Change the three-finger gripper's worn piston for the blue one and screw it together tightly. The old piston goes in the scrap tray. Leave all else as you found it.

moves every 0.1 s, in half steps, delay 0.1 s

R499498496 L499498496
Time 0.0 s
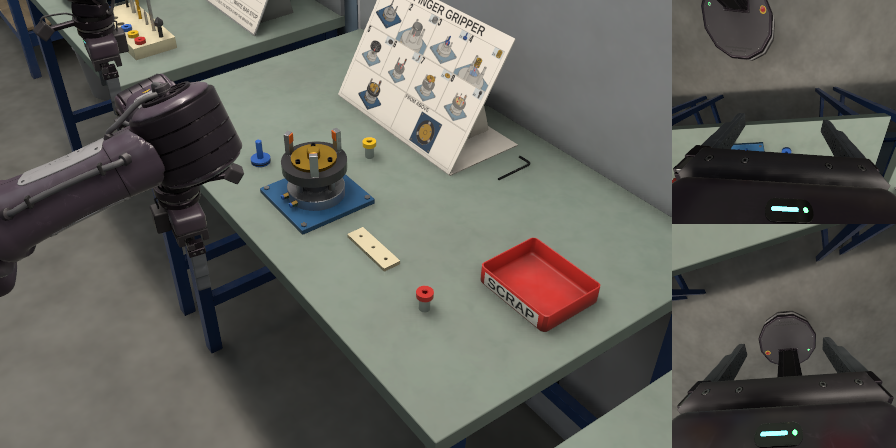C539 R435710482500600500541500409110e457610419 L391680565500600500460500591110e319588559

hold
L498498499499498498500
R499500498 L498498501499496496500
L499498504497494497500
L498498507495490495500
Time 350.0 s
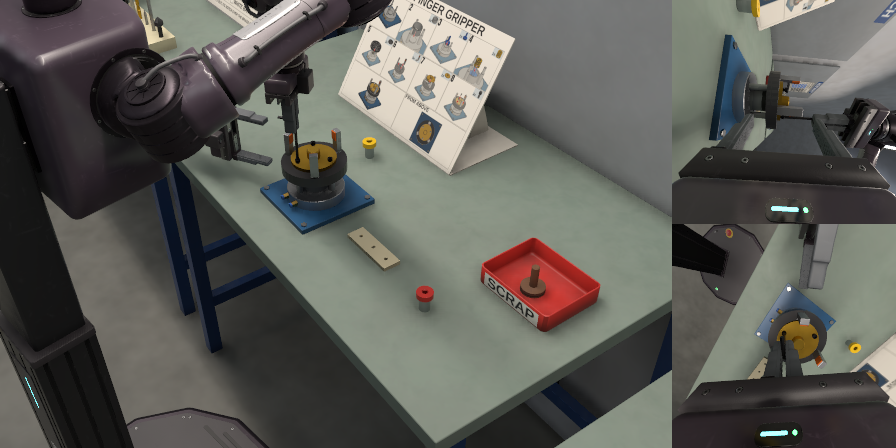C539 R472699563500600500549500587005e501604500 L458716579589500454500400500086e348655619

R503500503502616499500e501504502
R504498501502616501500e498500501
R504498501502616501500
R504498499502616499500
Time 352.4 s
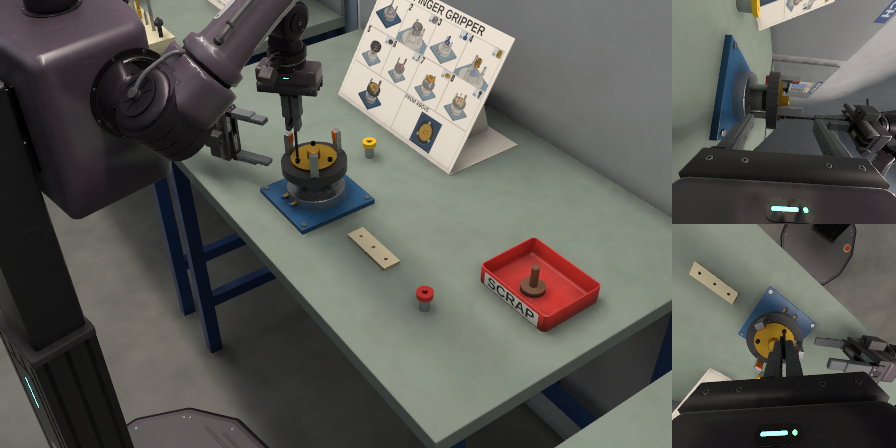C539 R473697561500600499400500503005e490586499 L458716579589500454500400500086e348655619

R506498498502384499500e485488504
R504498499500384500500e503506503
R504500501500384500500e505510505
R505500503500384500500e504508507
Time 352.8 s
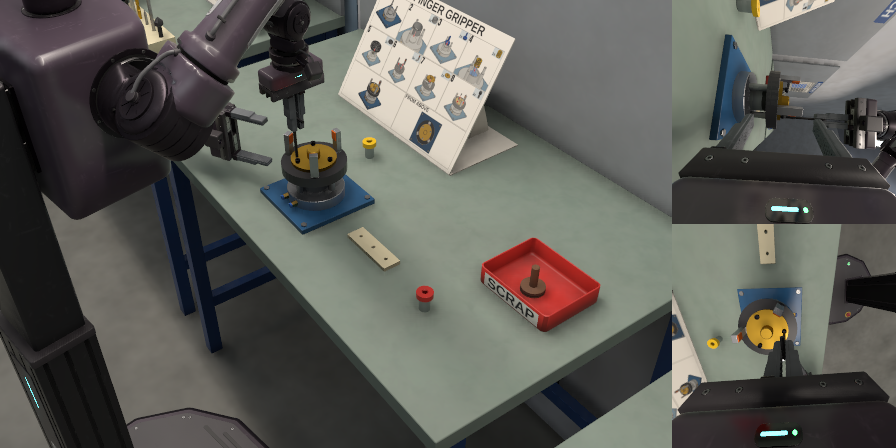C539 R474697562500600500434500424005e488584499 L458716579589500454500400500086e348655619

R502498501500384500500e502508508
R501498502500384500500e502506508
R499500502500392500500
R498502501500432500500
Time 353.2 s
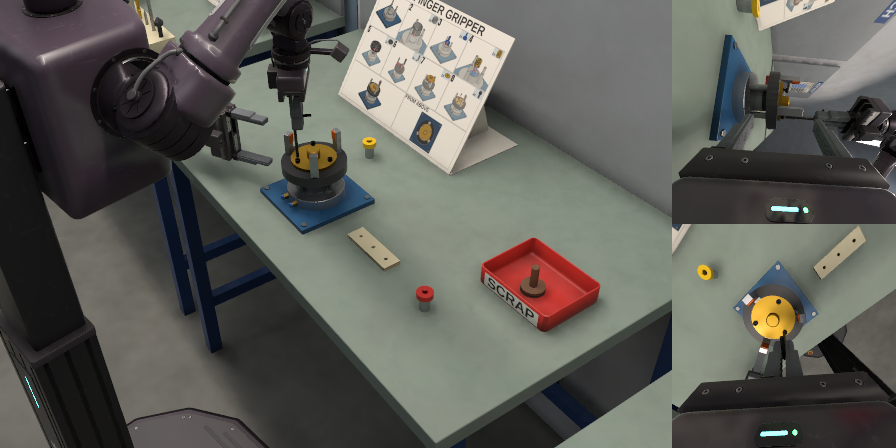C539 R475697563500600500514500401005e488584500 L458716579589500454500400500086e348655619

R499502498500476500500
R501506498
R501508496
R499506496
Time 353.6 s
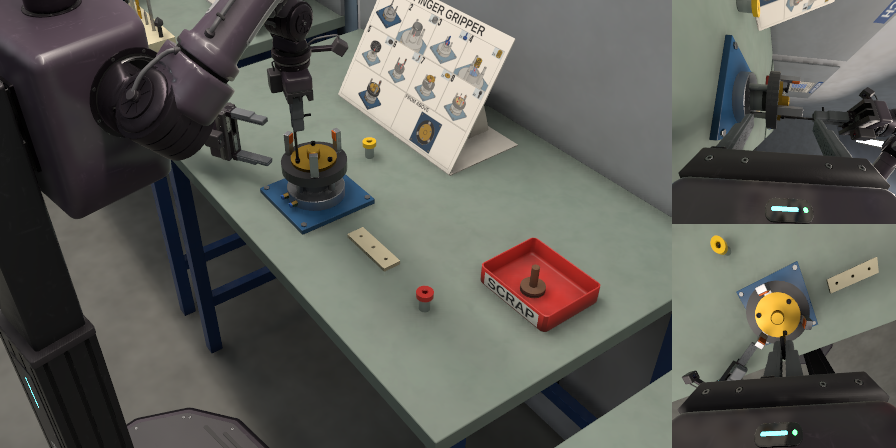C539 R475698563500600500525500403005e487584501 L458716579589500454500400500086e348655619

hold
hold
R499492496
R499478496
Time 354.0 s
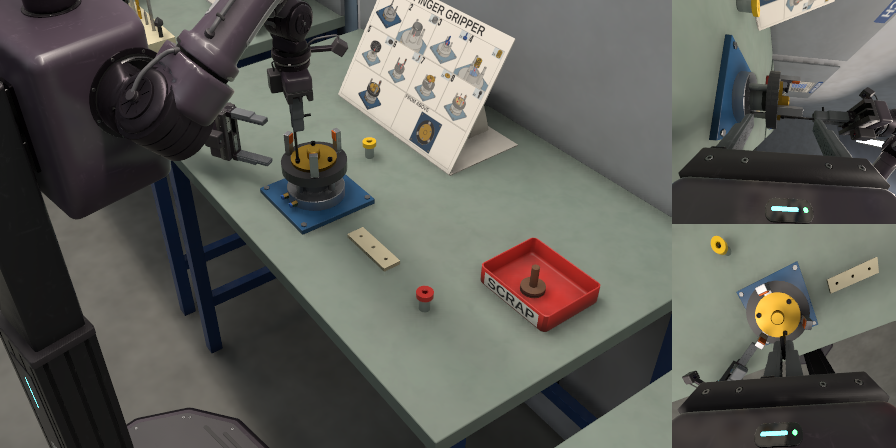C539 R475698563500600500525500403005e487584500 L458716579589500454500400500086e348655619

R501460496
R499452496
R499468496
hold
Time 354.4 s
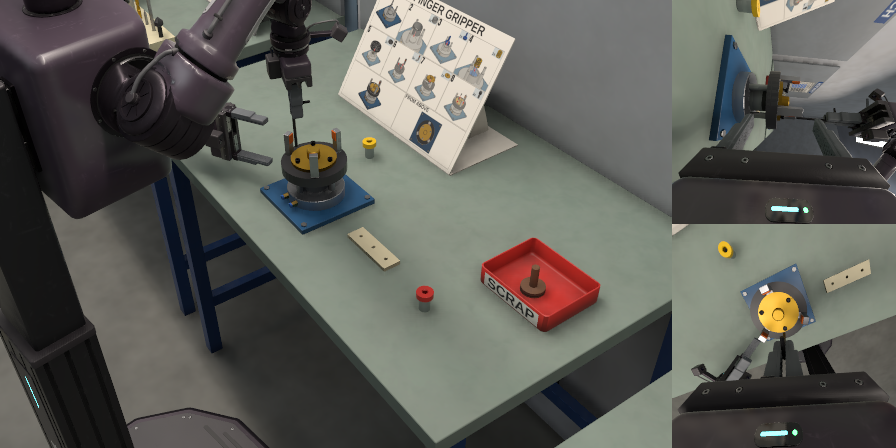C539 R474690563500600500525500403005e486580497 L458715579589500454500400500086e348655619

hold
hold
R499498496500498500500
hold
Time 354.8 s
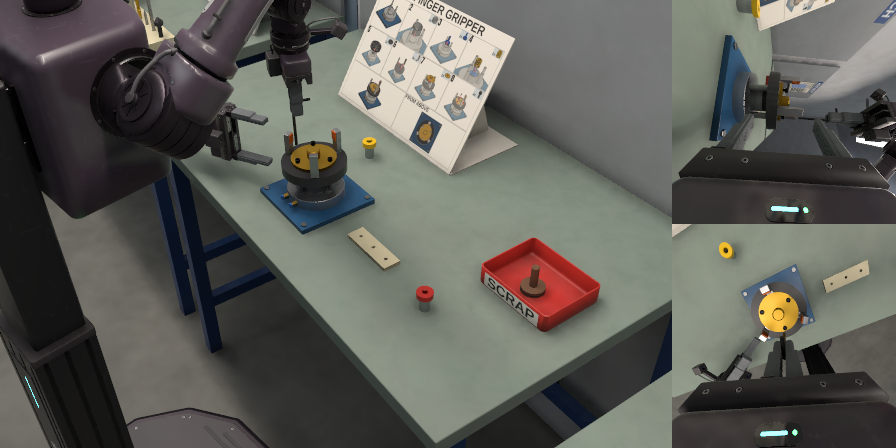C539 R475690563500600500525500403005e486580497 L458716579589500454500400500086e348655619

R498508494
R498528494502498499500
R500538494
R501530496
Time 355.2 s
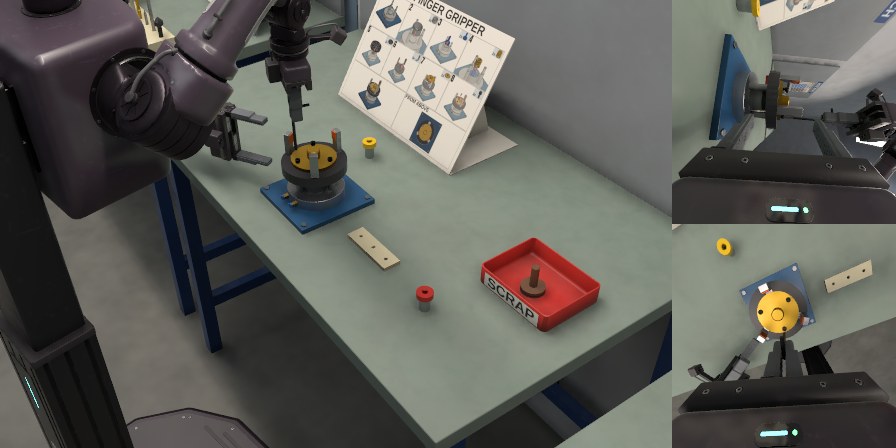C539 R474695562500600500526500404005e487583499 L458716579589500454500400500086e348655619

R499520496
R499516496500500500500
R499512496
hold
